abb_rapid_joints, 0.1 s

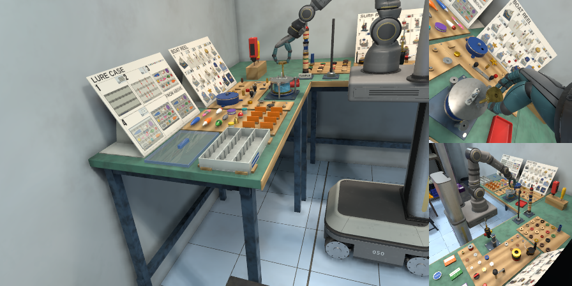R joints -2 0 0 129 -1 15 4, 458 31 953, -2 2 -100, 100 0 -2, 31, tips 13 17 104, 20 61 105, 5 60 105. Torso joints 530. Base. Camera 167 1428 1223, 40 -82 -42, -91 -39 -11
MoveAbsJ [-2.1,-0.2,0.5,129.5,-1.2,14.7,3.7], vmax, fine, tool0;
g_MoveTo 31.1;
Set_thumb [12.7,16.8,104.4];
Set_index [19.8,60.7,105.3];
Set_middle [5.3,60.3,105.0];
Set_torso [530.5];
Set_base [0.0,0.0,0.0];

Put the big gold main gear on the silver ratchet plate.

MoveAbsJ [-2.0,1.0,0.4,129.9,-1.0,13.0,3.4], vmax, fine, tool0;
g_MoveTo 16.2;
Set_thumb [13.7,30.5,101.5];
Set_index [18.8,52.9,103.5];
Set_middle [5.2,55.1,103.8];
Set_base [0.1,-0.2,0.0];
